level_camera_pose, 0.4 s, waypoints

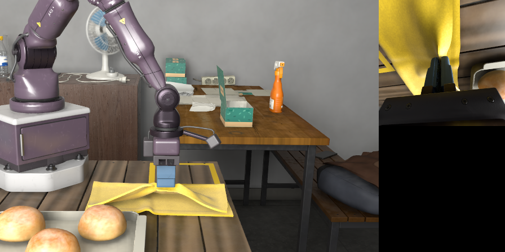R -40 352 948, 1 100 0, 6 0 -100, 4. Camera 417, 1 24 97, 100 -3 0
R490588487501600500506500400004

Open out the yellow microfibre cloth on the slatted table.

R489569509500600498506498400004
